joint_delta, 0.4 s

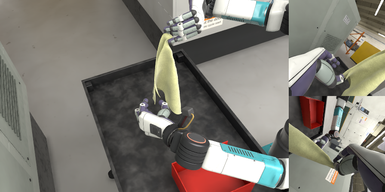R joints 92 49 -41 114 72 -67 -56, 586 -146 1234, 95 -6 -31, 4 100 -8, 0, tips 17 51 119, 22 64 123, 5 44 121, -13 49 119, -28 51 106. L joints 83 19 -59 58 123 -53 21, 676 -74 1058, -41 -86 -30, -91 42 1, 32, tips 15 -24 122, 21 -71 123, 4 -71 123, -12 -71 119, -27 -74 108. Torso joints 303. Camera 853 438 1698, -19 -64 -74, -93 36 -8

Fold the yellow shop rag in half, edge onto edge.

Rt500503499i499492498m500500500l500500500 L500500500500500500500499t500500500i500499500m500500500r500500500l500500500
